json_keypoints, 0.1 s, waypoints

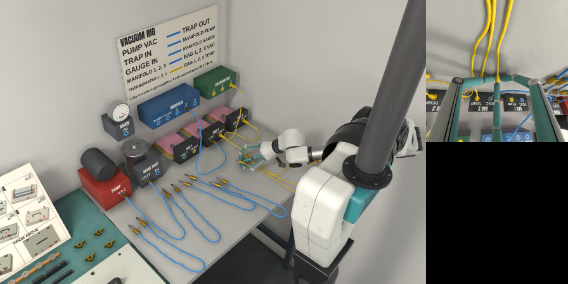R 541 -395 15, 69 13 -71, 20 92 35, 12, tips 0 -13 198, 12 9 199, -9 5 198. Base. Camera -149 555 1101, 51 -57 -64, -74 -67 0
{"arm": {"points": [457.7, -410.0, 99.9, 537.5, -409.7, 8.9, 543.8, -380.2, 20.3], "thumb": [0.0, -12.8, 198.3], "index": [11.9, 8.8, 199.1], "middle": [-8.8, 4.9, 198.1]}, "base": [0.0, 0.0, 0.000]}

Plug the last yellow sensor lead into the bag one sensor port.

{"arm": {"points": [457.9, -410.2, 98.3, 538.1, -408.7, 7.9, 543.9, -382.3, 18.1], "thumb": [0.0, -10.8, 199.3], "index": [8.9, 4.8, 199.1], "middle": [-7.8, 4.9, 199.1]}, "base": [0.0, 0.4, 0.000]}
